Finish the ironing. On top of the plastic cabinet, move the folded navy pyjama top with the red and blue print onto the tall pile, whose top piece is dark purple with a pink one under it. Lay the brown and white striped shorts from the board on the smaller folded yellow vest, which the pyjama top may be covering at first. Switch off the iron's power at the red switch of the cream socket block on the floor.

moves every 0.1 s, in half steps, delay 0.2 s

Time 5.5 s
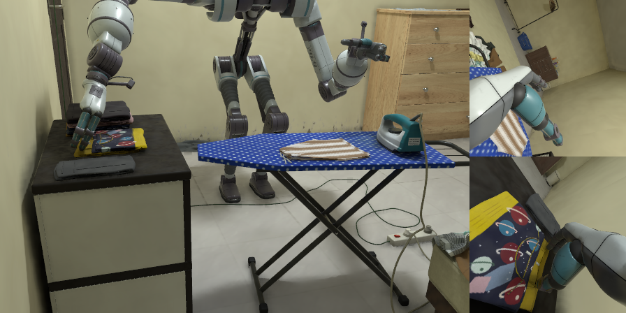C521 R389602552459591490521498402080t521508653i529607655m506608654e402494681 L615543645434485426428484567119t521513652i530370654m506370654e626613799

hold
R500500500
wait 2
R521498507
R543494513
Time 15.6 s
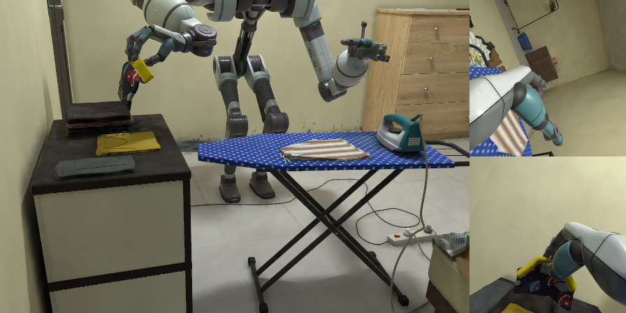C521 R425548578448561440436426480009t521545651i529573654m507577653e395489688 L615543645434485426428484567119t521513652i530370654m506370654e626613799

R400504545t503518494i500481492m500495498
R400502545t503521492i499479491
R402502544t503524491i499477490m500493497
R402502546
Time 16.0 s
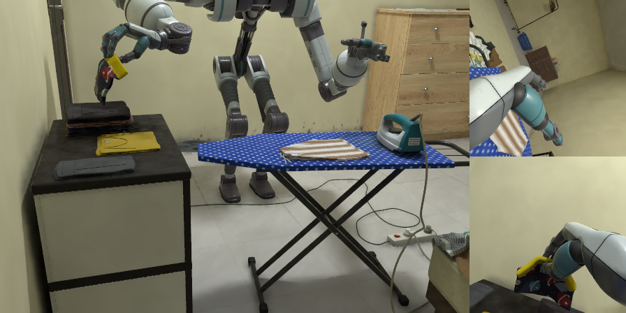C521 R404548588448561440436426480009t521545651i529572654m506577653e379494705 L615543645434486426428484567119t521513652i530370654m506370654e626613799

R400502547t504524491m500493497
R402502544i500476490
R411506539
R424512533
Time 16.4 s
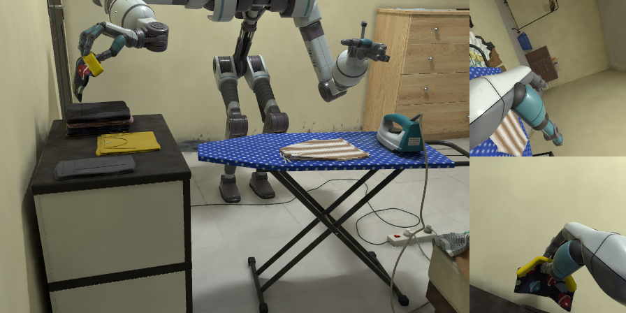C521 R383548598448561440436426480009t521546651i529573654m506577653e367503726 L615543645434486426428484567119t521513652i530370654m506370654e626613799

R450530518
R477546508
R505554503
R521550507
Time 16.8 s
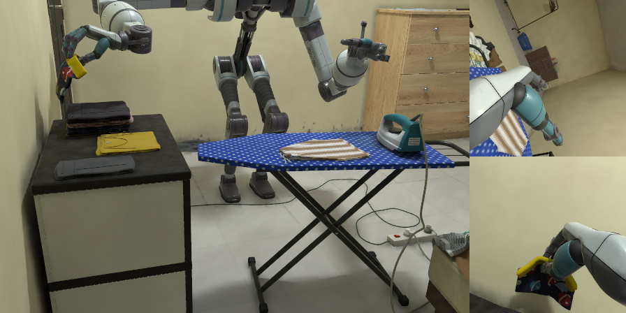C521 R372555603448561440436426480009t521546652i529572655m506577653e363509736 L615543645434486426428484567119t521513652i530370654m506370654e626613799

R534544511
R543538513t503521493i500478491m500494498
R547534515t503518494i500480491m500495498
R547536515t503521493i500478490m500494498
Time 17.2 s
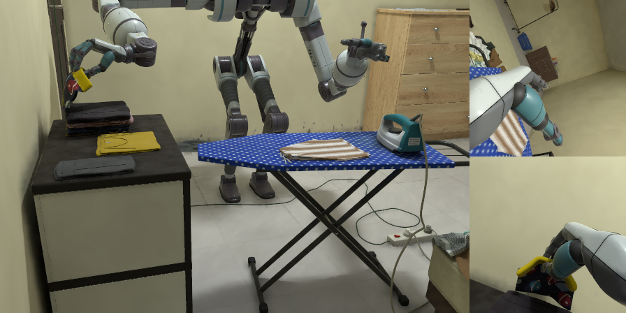C521 R378564605448560440437425480009t521546652i529572655m506577653e365506730 L615543645434486426428484567119t521513652i530370654m506370654e626613799

R543536513t504524491i500476489m500493497
R543536513e523490456
R543536513t504526490i497476489m500492497e522492458
R540538512t503524491i494479491e525494455
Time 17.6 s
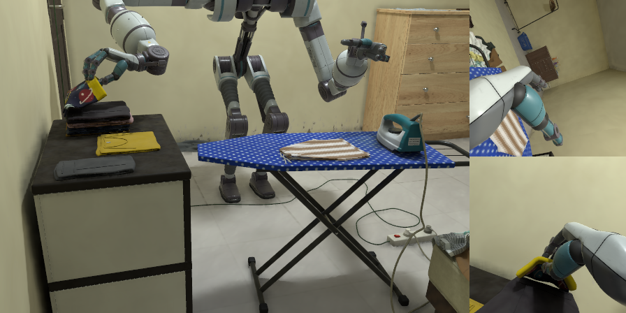C521 R387572607447560440437425480008t522545652i535570654m506577653e369503721 L615543645434486426428484567119t521513652i530370654m506370654e626613799

R536538510t503518494i497482492m500494498e527498455
R536538510t506517495i502482493m501497499e527496455
R534536511i501481493
R532532509
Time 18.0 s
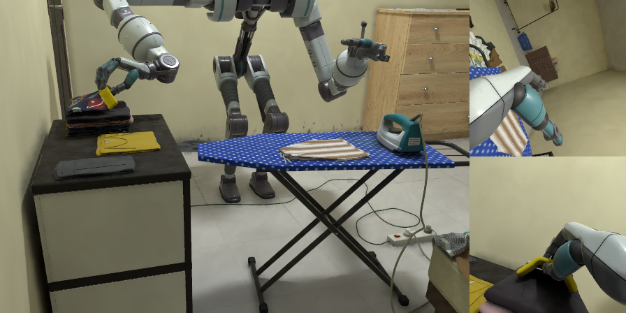C521 R396580610447560440437425480009t521544652i529572654m506575653e375502711 L615543645434486426428484567119t521513652i530370654m506370654e626613799

R519520507
Rt505520494i500481492
Rt504518494i500482492
R500500500
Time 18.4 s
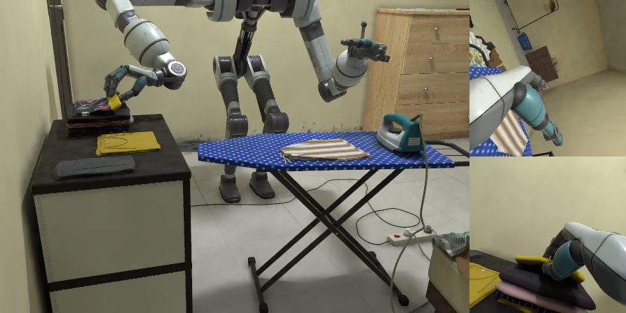C521 R400584611447560440437425480009t521544653i530571655m506575653e378502706 L615543645434486426428484567119t521513652i530370654m506370654e626613799

Rt503514496i499486495m500498500
Rt501505499i499495499m500499500
Rt500499500i500501500m500500499
R500500500500500498500m500501500
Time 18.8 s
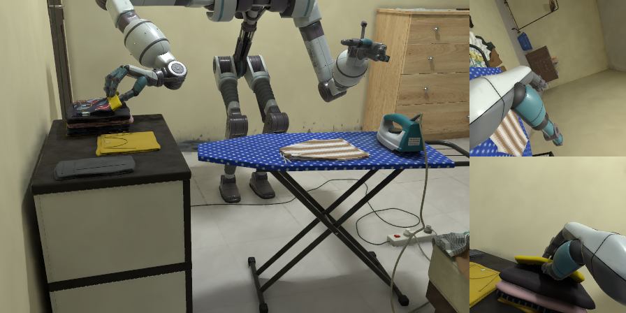C521 R400584611447560440437425480010t521544653i530572655m506576654e378502706 L615543645434486426428484567119t521513652i530370654m506370654e626613799

Rm500501500
Rt501500500i500501500m500502500
Rt500497500i500503500m500503500
Rt500492500i500509500m500507501
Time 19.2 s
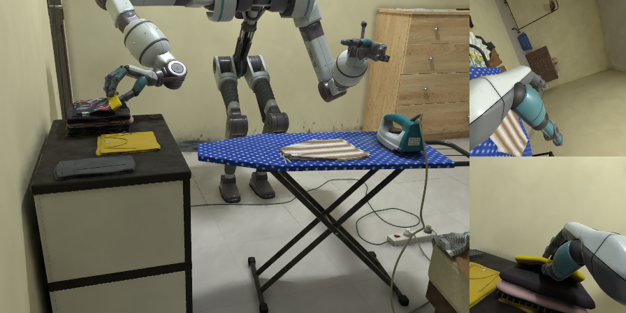C521 R400584611448561440436426480013t521542653i530574655m506577653e378502706 L615543645434486426428484567119t521513652i530370654m506370654e626613799

Rt500491500m500507501
Rt501495500m500504501
hold
Rm499499500
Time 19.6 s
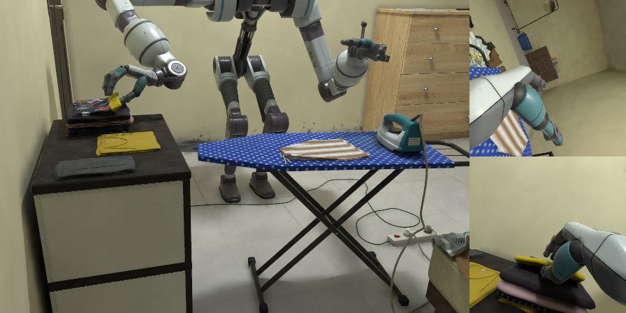C521 R400584611448561440436426480029t521534653i530582655m506584654e378502706 L615543645434486426428484567119t521513652i530370654m506370654e626613799

Rm499498500
hold
Rm500499500
hold
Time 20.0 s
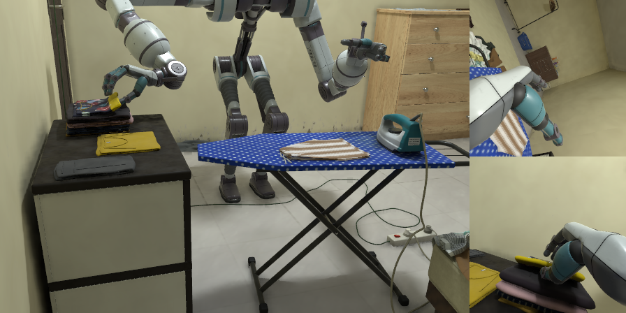C521 R400584611448561440436426480028t521534653i530583655m505583654e378502706 L615543645434486426428484567119t521513652i530370654m506370654e626613799

hold
R524500508
R551496516
R568484521502500498500
R568470521503502493500
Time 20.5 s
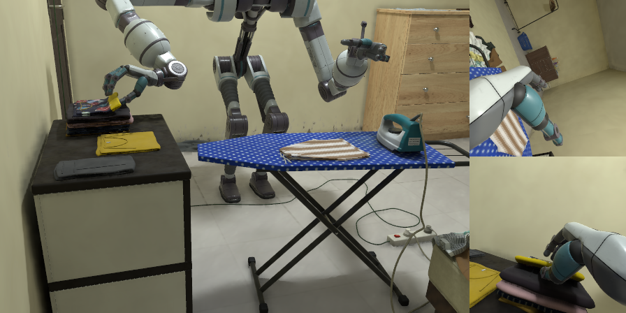C521 R403584612448561440436426480028t521534653i530583655m506582654e380502703 L615543645434486426428484567119t521513652i530370654m506370654e626613799

R556462517503502491500
R538466512503500491500
R519480507
R506492501502500498500
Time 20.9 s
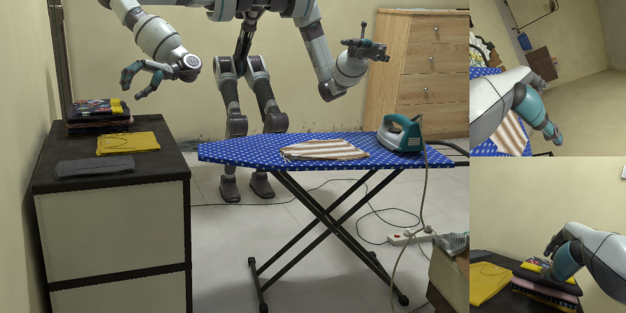C521 R416578616450564441433429480028t521534653i530583655m506582654e381500701 L615543645434485426428484567119t521513652i530370654m506370654e626613799

hold
hold
R513500492507494503500t500498500i500501499m500502500
R527498481515486506500t500494500i500505499m500505500
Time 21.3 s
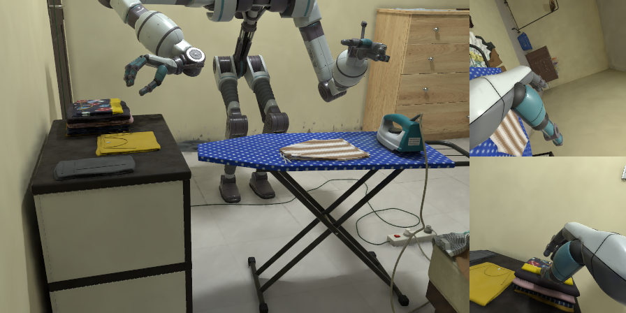C521 R418576616452565442431430479028t521534653i530583655m506582654e381499702 L615543645434486426428484567119t521513652i530370654m506370654e626613799

R538494473522480509500t500491500i500508500m500509500
R542492471526476508500t500490500i500511500m500510500
R546492470526474508500t500489500i500511500m500511500
R547494468526474508500t500490500i500510500m500509500
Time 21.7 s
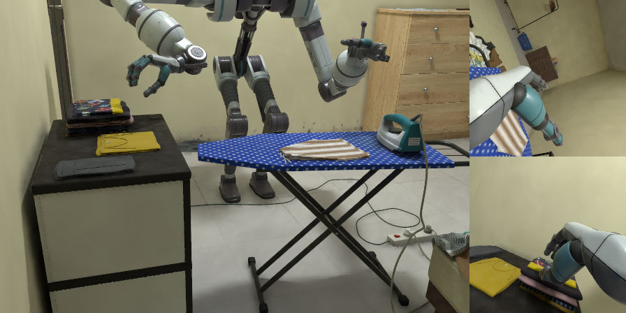C521 R424576612455570445438431464042t521527653i530589654m506589654e383496700 L615543645434486426428484567119t521513652i530370654m506370654e626613799

R547494468526474508500
R545494468526474508500
R545494468526474508500
R545494468526474510500
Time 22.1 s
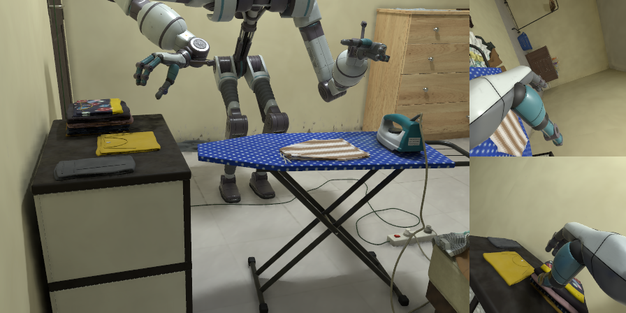C521 R434575606460578451451437440063t521516653i530600654m506600654e385492698 L615543645434486426428484567119t521513652i530370654m506370654e626613799

R545494466526474510500
R541498465528476508500
R532504460528476508500
R521512456526474508500
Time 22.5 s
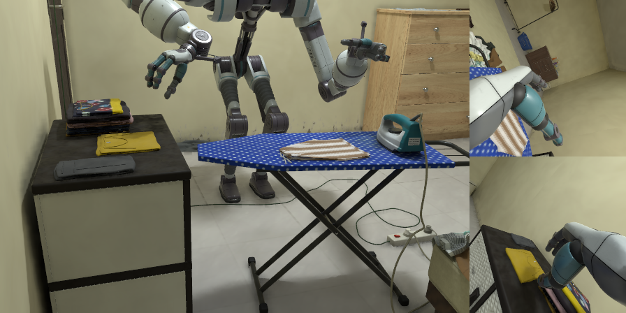C521 R444575599462583460468448421064t521516653i530600654m506600654e388486695 L615543645434486426428484567119t521513652i530370654m506370654e626613799

R514518451526474508500
R508520448526474508500
R505522446528476508500
R505524446527476506500
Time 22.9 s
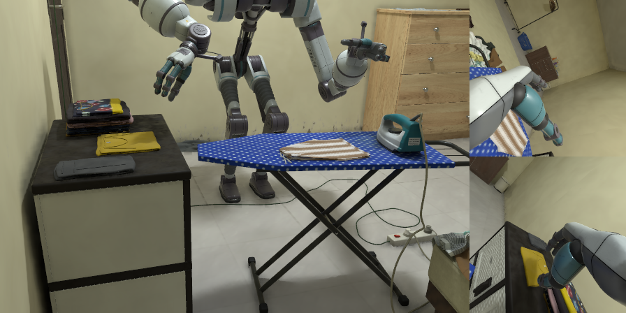C521 R448578589462588471486463408064t521516653i530600654m506600654e393482691 L615543645434486426428484567119t521513652i530370654m506370654e626613799

R507524446525474506500
R505524446526474508500
R505528446526476508500e543492467
R506538450524476508500e548502462
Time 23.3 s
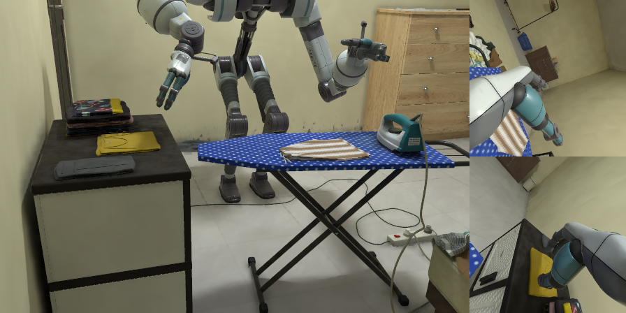C521 R449583578461590482505482402064t521516653i530600654m506600654e401478685 L615543645434486426428484567119t521513652i530370654m506370654e626613799

R504564465517482505500e546514462
R503584479509490503500e539532465
R501582492504496499500
R498564500
